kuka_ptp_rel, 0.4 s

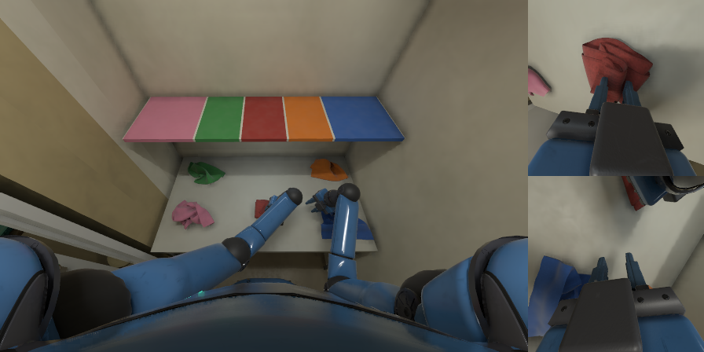R joints 15 1 107 25 -99 -139, 472 -224 940, 21 37 -90, 72 56 40, 35. L joints -42 25 59 -23 -94 24, 486 -31 863, 15 39 -91, -28 -86 -42, 30. Torso joints 781. Base. Head 0 54. Camera 103 0 1697, 58 0 -81, 0 -100 0

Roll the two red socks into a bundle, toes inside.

L: PTP_REL {A1 1.54, A2 -3.82, A3 14.04, A4 5.88, A5 -4.90, A6 -4.03}
L: GRIP(33.8)
